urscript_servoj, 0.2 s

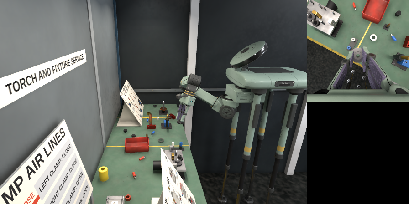R joints 31 112 -58 112 -75 96 62, 612 244 190, 31 20 -93, 46 -89 -4, 21. Torso joints 616. Base. Camera 784 1392 730, 0 -94 -35, -100 0 -1
servoj([0.5417, 1.9589, -1.0191, 1.9501, -1.3090, 1.6802, 1.0745])
rq_move(211)
set_torso([0.616])
set_base([0.000, 0.000, 0.0000])

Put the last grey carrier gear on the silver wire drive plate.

servoj([0.4060, 1.9634, -1.0781, 1.8475, -1.3535, 1.6527, 0.9312])
rq_move(234)
